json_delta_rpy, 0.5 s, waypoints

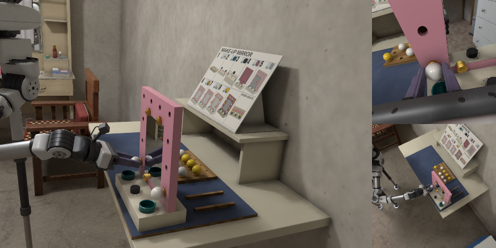R 736 -268 98, 84 43 -34, 46 -89 0, 32. Base. Camera 909 -1170 501, -2 96 -28, 100 4 7

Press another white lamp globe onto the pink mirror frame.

{"arm": {"position": {"x": -4.6, "y": -2.6, "z": 1.0}, "rotation": {"roll": -0.7, "pitch": -0.1, "yaw": 0.1}, "grip": 0.43}, "base": {"forward": 0.0, "left": -0.1, "turn_left": 0.0}}
